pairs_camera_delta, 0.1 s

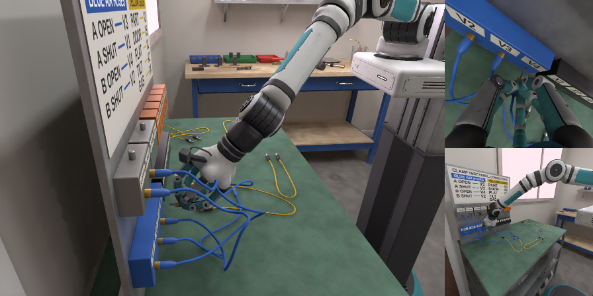R -85 114 638, -64 70 33, 21 -25 95, 3, tips 0 -9 143, 8 -3 142, 3 5 142, -4 12 144, -10 -8 145. Base. Camera 520, 1 -90 -45

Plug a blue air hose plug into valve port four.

position x=-11 y=+1 z=+0 rotation rx=-0.1 ry=+0.1 rz=+0.1 grip=+13 thumb thumb_x=+0 thumb_y=+18 thumb_z=-13 index index_x=-26 index_y=+9 index_z=-22 middle middle_x=-15 middle_y=-22 middle_z=-22 ring ring_x=+16 ring_y=-28 ring_z=-26 little little_x=+29 little_y=+16 little_z=-26 | base forward=+0 left=+0 turn_left=+0.0
